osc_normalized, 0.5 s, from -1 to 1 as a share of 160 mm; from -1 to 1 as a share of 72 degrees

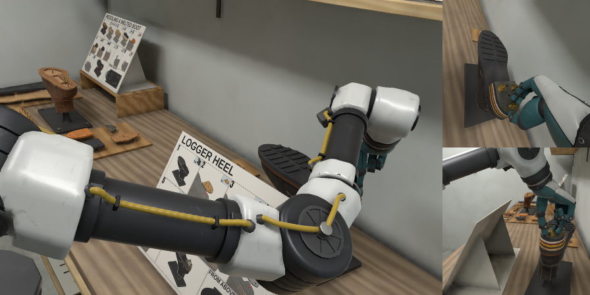R 472 -635 238, -1 -1 -100, 100 -7 -1, 21, tips 14 29 124, 24 64 125, 7 64 125, -10 40 63, -22 39 58. Base. Camera -270 -427 658, 89 9 -44, 12 -99 4

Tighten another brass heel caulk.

[0.011, -0.010, 0.001, 0.005, -0.001, 0.352, 0.57, 0.007, 0.001, 0.000, 0.000, 0.000, 0.000, 0.000, 0.000, 0.000, 0.000, -0.001, 0.016, 0.000, 0.000, 0.000, 0.000, 0.000, 0.000]
